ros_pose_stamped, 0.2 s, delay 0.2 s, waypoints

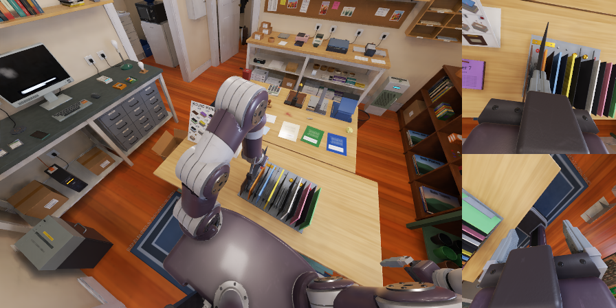R 254 -420 306, 1 -1 -100, -56 -83 0, 94. L 444 156 270, 52 -1 -85, 1 -100 1, 1. Base. Head 33 54. Camera 3 38 914, 50 32 -81, 54 -84 0
right_pose: {position: {x: 0.2544, y: -0.4196, z: 0.3060}, orientation: {x: 0.956, y: -0.292, z: 0.005, w: 0.002}}
right_gripper: {position: 0.0940}
left_pose: {position: {x: 0.4441, y: 0.1558, z: 0.2699}, orientation: {x: 0.962, y: 0.007, z: 0.271, w: 0.005}}
left_gripper: {position: 0.0009}
base: {forward: 0.0000, left: 0.0000, turn_left: 0.000}
head: {pan: 0.573, tilt: 0.937}

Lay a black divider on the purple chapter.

right_pose: {position: {x: 0.2548, y: -0.4196, z: 0.3060}, orientation: {x: 0.957, y: -0.290, z: 0.005, w: 0.002}}
left_pose: {position: {x: 0.4913, y: 0.2343, z: 0.3221}, orientation: {x: 0.935, y: 0.026, z: 0.353, w: -0.036}}
left_gripper: {position: 0.0000}
base: {forward: 0.0004, left: -0.0003, turn_left: 0.000}
